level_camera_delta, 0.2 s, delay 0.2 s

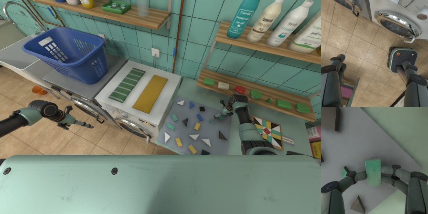R 465 769 352, 0 100 0, 95 0 32, 25, tips 0 -23 129, 12 19 131, -12 19 131. L -510 644 227, 0 100 0, 100 0 0, 126, tips 0 75 145, 12 -74 147, -12 -74 147. Base. Camera 801, 0 87 50, 100 0 0

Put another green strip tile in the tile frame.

R543497438500508500485t500503498i500497499m500497499 L500500500500500500500 B500500500
